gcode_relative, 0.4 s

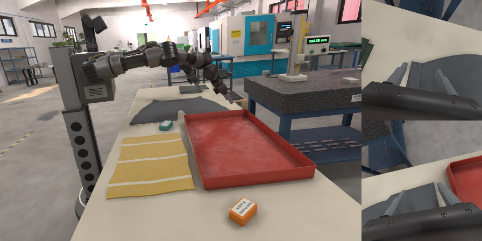R 800 -280 87, 52 -8 -85, -16 -99 0, 79. L 749 138 85, 46 -7 -89, -15 -99 0, 71. Base. Camera 232 -1432 444, 21 91 -35, 97 -24 -7

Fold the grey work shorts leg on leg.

T1 G91 G1 X9.8 Y-3.8 Z-37.0 A0.0 B0.2 C0.0 S44.5
T2 G91 G1 X10.7 Y-3.8 Z-37.1 A0.1 B-0.3 C0.0 S44.9
